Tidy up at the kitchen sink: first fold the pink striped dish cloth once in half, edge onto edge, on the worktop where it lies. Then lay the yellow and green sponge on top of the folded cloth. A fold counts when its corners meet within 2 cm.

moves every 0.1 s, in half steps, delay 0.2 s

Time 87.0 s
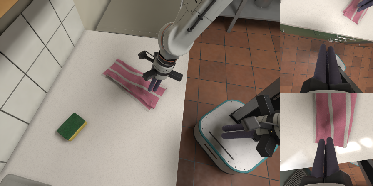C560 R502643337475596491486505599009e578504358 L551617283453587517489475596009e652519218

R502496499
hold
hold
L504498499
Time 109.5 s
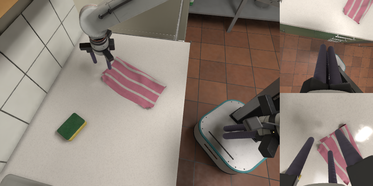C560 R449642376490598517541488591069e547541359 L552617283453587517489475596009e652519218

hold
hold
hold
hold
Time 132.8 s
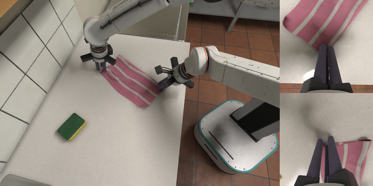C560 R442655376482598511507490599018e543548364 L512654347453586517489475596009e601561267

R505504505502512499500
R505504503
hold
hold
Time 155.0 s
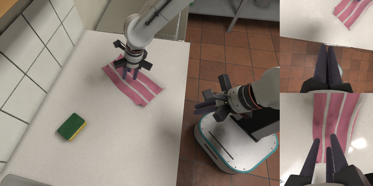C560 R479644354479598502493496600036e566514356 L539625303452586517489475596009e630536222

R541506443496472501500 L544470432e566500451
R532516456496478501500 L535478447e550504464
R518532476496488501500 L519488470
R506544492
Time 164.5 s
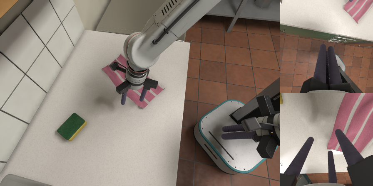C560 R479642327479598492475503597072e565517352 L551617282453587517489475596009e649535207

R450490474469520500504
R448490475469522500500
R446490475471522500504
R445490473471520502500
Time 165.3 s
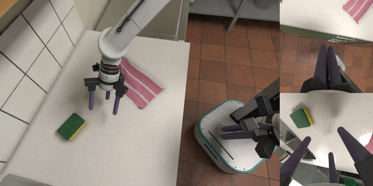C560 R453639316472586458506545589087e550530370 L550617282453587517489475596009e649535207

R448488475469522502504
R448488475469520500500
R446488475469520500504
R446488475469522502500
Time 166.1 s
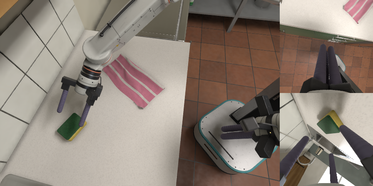C560 R428635305455562436530578555098e540552378 L550617283453587517489475596009e649535207

R497496497496504501503
hold
R506496498
hold
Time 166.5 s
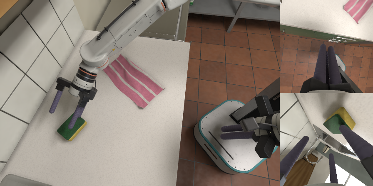C560 R423634303451556433533583545099e539557379 L550617283453587517489475596009e649535207

hold
hold
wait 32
R498512492
R492528486
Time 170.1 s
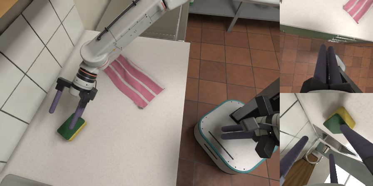C560 R423634303451556433533583545101e539557379 L550617283453587517489475596009e649535207

R489542482
R489542482
R492538488
R498526492501500502479
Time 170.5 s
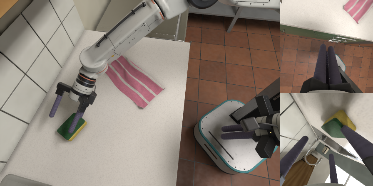C560 R421640301451556433533583545101e537564374 L550617282453587517489475596009e649535207

R503516497
R507508504500500500460
R508506508500500500465
R508506506
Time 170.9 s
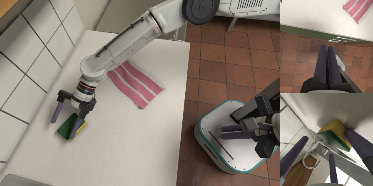C560 R419647298451556433533583546095e537572371 L550617283453587517489475596009e649535207

hold
R506496500
R507472502
R510448508
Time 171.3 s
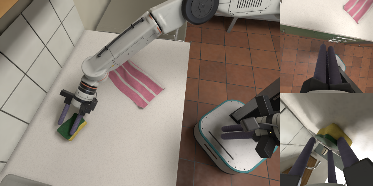C560 R420649300451556433533583545062e537573372 L551617283453587517489475596009e649535207

R522432519
R533436528
R526458520e507460519
R510486508500500500500e503492495
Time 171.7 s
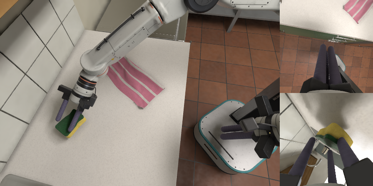C560 R421640301451556433533583545062e538563376 L550617282453587517489475596009e649535207

hold
R501500498
hold
hold
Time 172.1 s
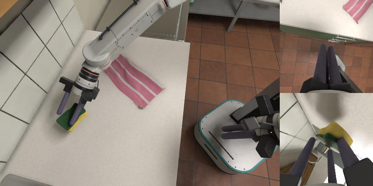C560 R424635304451556433533583545062e539557380 L551617282453587517489475596009e649535207

R507492502
R507494502 L504498499
hold
hold
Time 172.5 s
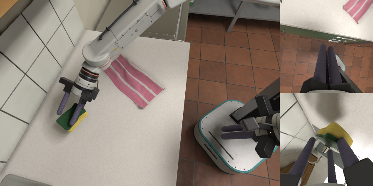C560 R424635304451556433533583545062e539556380 L551617283453587517489475596009e649535207

hold
hold
hold
hold
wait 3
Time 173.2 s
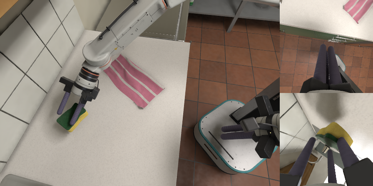C560 R424635304451556433533583545062e539556380 L550617282453587517489475596009e649535207

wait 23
R527496524
R550496549
R563494564
R570496568
R573498571
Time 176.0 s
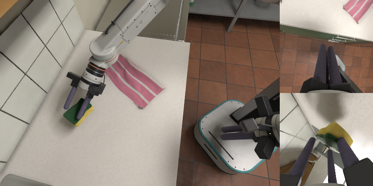C560 R431635311450556433533583545062e541552389 L550617282453587517489475596009e649535206

R573500569
R572500567
R572500567
R567498565
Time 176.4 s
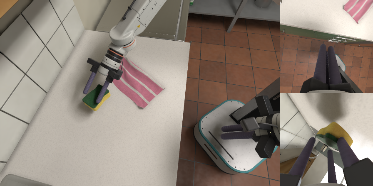C560 R449635328450555433532583545062e550546416 L550617282453587517489475596009e650535206

R562498560
R559498557
R555498551
R553498550e537488538
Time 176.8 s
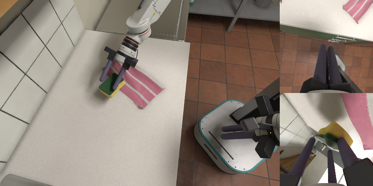C560 R461635340450555433532583545062e558545429 L551617283453587517489475596009e650535206

R553500552e537482531
R555500551e538478527
R547506545e530484519
R534516532e513498511
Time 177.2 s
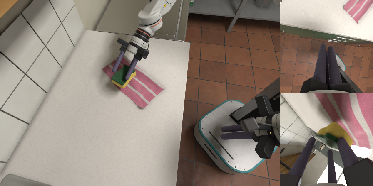C560 R472636351451556433533583545062e568543440 L550617282453587517489475596009e649535206

R519526518e501516510
R508534508
R505538505
R505536503
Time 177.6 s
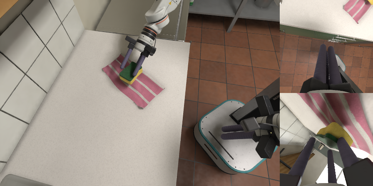C560 R478640357451556433533583545062e573543445 L551617282453587517489475596009e649535206

R504522499500500500515
R501504498
R501492496500500500532
R500488494
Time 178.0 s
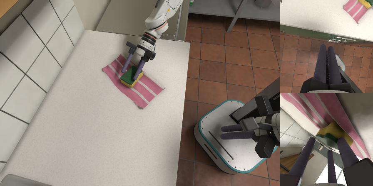C560 R478647358451556433533583545064e572550447 L550617283453587517489475596009e649535206

R501490496
hold
hold
hold
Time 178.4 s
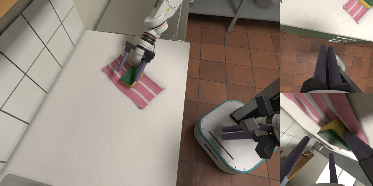C560 R478646357451556433533583545094e571549446 L550617282453587517489475596009e649535206

hold
R502498499
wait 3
R510478506
R516458512e513450486
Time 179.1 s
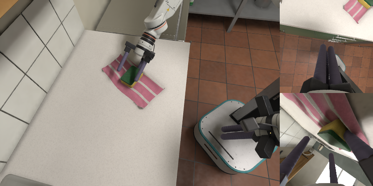C560 R477646357451556433533583545094e571549446 L550617282453587517489475596009e649535206

R519448516e512422468
R517448518e508412452
R517446518e510410444
R516440521e515410434
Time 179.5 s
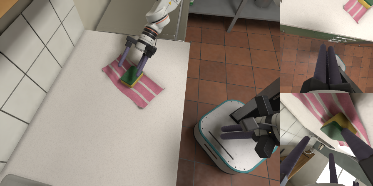C560 R480638360451556433533583545094e575534441 L550617283453587517489475596009e649535206

R518434520e520412428
R517436518e521424432
R514448513e518444443
R508468508e507472465
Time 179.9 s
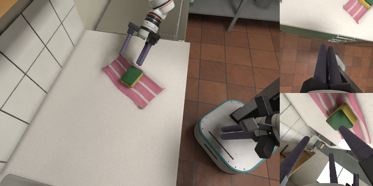C560 R483626364451556433533583545094e578519430 L550617282453587517489475596009e649535206

Re499492488
hold
hold
hold
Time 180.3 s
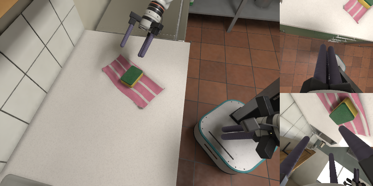C560 R485619366451556433533583545094e582511422 L551617282453587517489475596009e649535206

hold
hold
R503498497
hold
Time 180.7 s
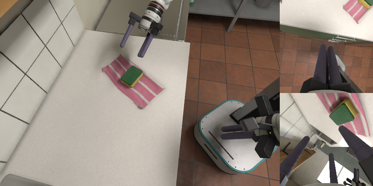C560 R484619366451556433533583545094e581511422 L550617282453587517489475596009e649535206

R504498499
hold
hold
hold
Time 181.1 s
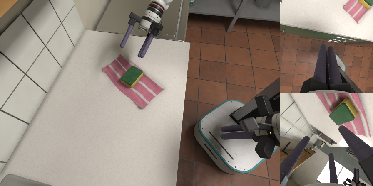C560 R485619366451556433533583545094e581511422 L550617282453587517489475596009e649535206

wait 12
L502498499500500500540
L502498499500500500540
L504498499500500500540
L504498499500500500540
L504498499500500500521
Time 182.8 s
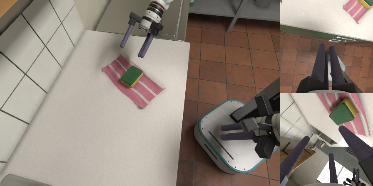C560 R485619366451556433533583545094e581511422 L550617282453587517489475596028e649535207

hold
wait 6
L504498499
L506498498
hold
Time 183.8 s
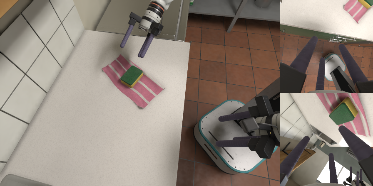C560 R485619366451556433533583545094e581511422 L550617282453587517489475596070e649535207

hold
hold
hold
hold
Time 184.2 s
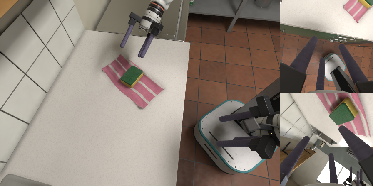C560 R485619366451556433533583545094e581511422 L551617282453587517489475596070e650535206

hold
hold
hold
hold
